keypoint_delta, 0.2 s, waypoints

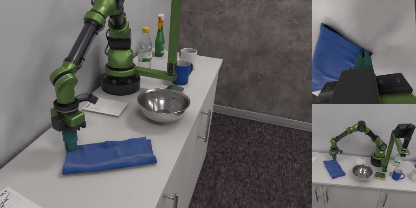R -233 581 771, 0 100 -1, -82 1 57, 4. Camera 1332, 2 48 88, 100 -4 0

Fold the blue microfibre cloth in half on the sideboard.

R499500501503501497496501502
